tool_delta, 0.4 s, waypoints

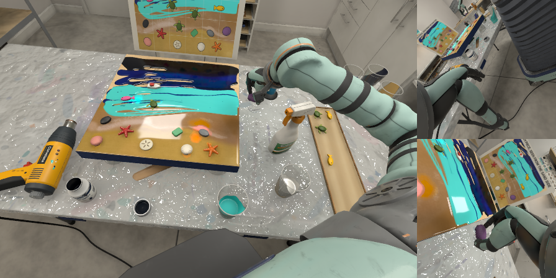R 153 409 431, 13 99 6, -40 0 92, 18, tips 12 17 104, 13 60 105, 6 36 57. L -563 508 -92, 6 100 -5, -66 0 -75, 81, tips 13 16 100, 18 -95 101, 3 -95 102. Base. Head -25 50. Camera 609, 4 83 56, 100 -5 0

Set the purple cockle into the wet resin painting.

R566478520501500505485t500505499i501496499m500500500 L500500500t500500500i500500500 B500500500 E501500
